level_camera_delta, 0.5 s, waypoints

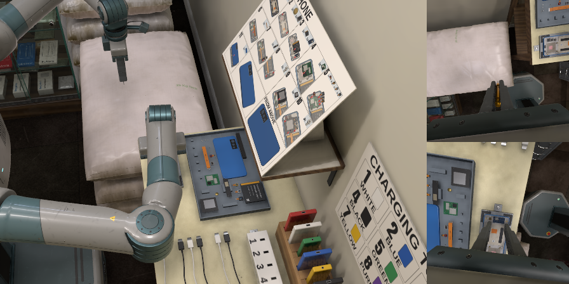R -95 1185 801, 0 100 0, -98 0 -20, 37. L -246 1079 1111, 0 100 0, 22 0 -98, 10. Base. Camera 1219, 4 79 62, 100 -5 0

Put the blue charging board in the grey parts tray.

R502506499500500500500 L500500500500500500490 B500500500
